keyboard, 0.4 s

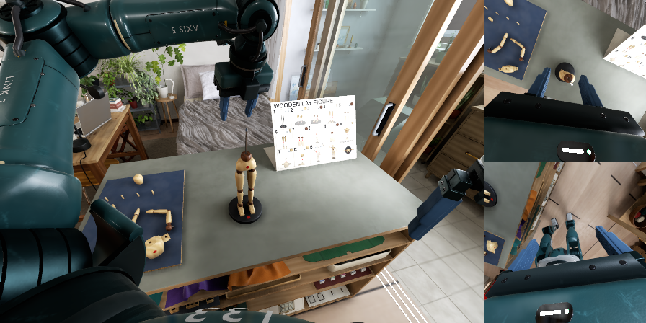R 268 208 99, 0 100 0, 85 0 -52, 110. L -15 195 440, -18 93 33, 92 3 40, 56. Base. Head 31 38. Camera 570, 0 62 78, 100 0 0

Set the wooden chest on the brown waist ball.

L> a76 f45 s3 k9 e20 l1 z6
